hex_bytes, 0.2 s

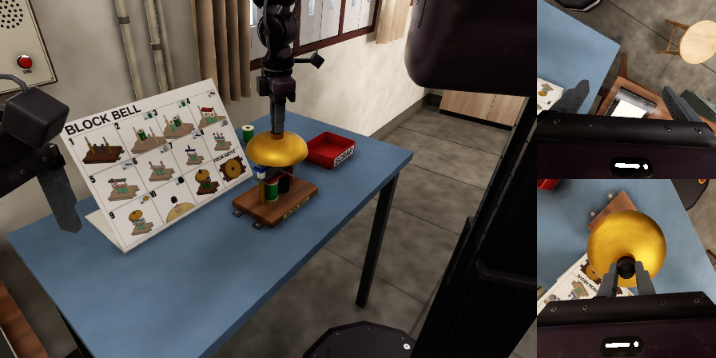R 20 340 741, 0 100 0, 26 0 -97, 25. L -220 225 205, 0 100 0, -29 0 -96, 110. Base. Camera 1382, 0 56 83, 100 0 0

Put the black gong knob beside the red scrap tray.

8008008008017FE296D9F800800800800800800000800800800
